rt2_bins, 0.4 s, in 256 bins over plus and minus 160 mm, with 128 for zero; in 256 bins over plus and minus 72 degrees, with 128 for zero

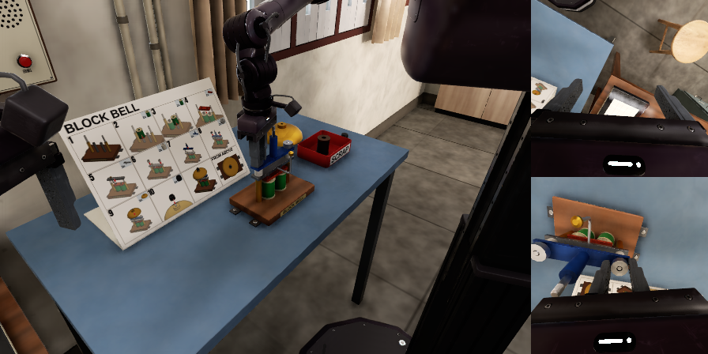R 402 -89 971, -1 0 -100, 13 99 0, 27. L 450 441 1158, 0 0 -100, 0 100 0, 110. Base. Camera 180 572 1382, 25 -79 -56, -96 -29 0

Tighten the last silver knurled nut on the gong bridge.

0 128 128 128 128 127 125 171 128 128 128 128 128 128 0 128 128 128
